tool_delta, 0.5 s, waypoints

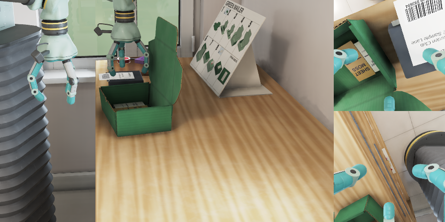R -259 404 1230, 0 100 0, -69 0 72, 74, tips 0 -45 147, 39 23 146, -39 22 147. L -128 453 1637, 0 100 -1, -31 1 95, 99, tips 0 60 146, 50 -28 146, -49 -28 146. Base. Camera 1355, 0 34 94, 100 0 0

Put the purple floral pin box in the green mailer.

R500500500500500500499t500499499i500500500m499500500 L463610501499500483482t500494500i487507500m510506500 B500500500
